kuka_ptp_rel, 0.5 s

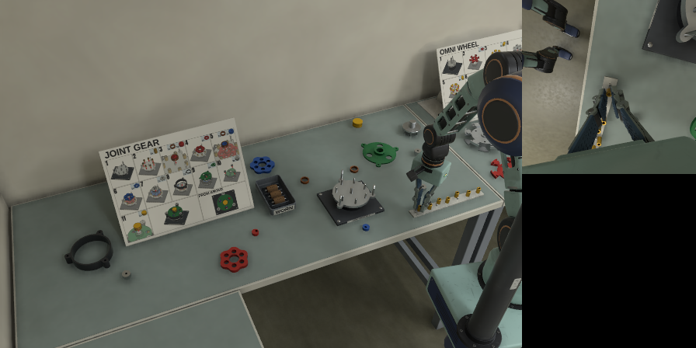R joints 5 41 6 114 -10 25 58, 473 3 37, 1 0 -100, 76 65 0, 11. Torso joints 395. Base. Camera -590 662 1224, 73 -11 -67, -16 -99 -2

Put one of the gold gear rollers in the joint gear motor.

PTP_REL {A1 -4.05, A2 -7.54, A3 1.34, A4 -2.31, A5 2.35, A6 9.84, A7 2.90}
GRIP(0.0)
